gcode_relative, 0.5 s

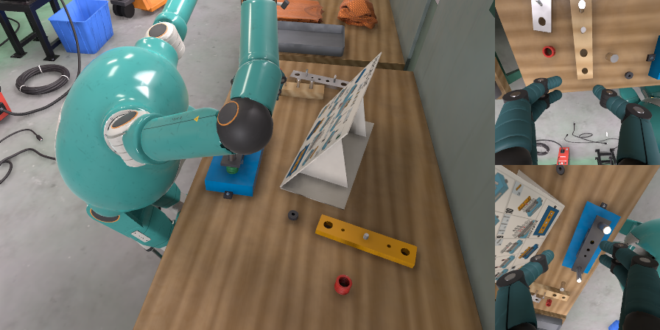R 358 -105 280, 1 1 -100, -98 -21 -1, 67, tips 0 -44 146, 12 40 147, -12 41 147. L 407 380 214, 0 0 -100, -36 -93 0, 45, tips 0 31 145, 12 -30 146, -12 -31 146. Base. Camera 310 -838 784, 2 70 -71, 100 -4 -1

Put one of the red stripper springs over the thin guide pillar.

T1 G91 G1 X44.4 Y-128.8 Z-6.0 A-0.3 B0.0 C-9.3 S56.3
T1 M100 (thumb) 0.0 6.4 -0.2
T1 M100 (index) 0.0 -2.4 -0.2
T1 M100 (middle) 0.0 -3.1 -0.3
T2 G91 G1 X0.0 Y0.0 Z0.0 A0.0 B0.0 C0.0 S44.9
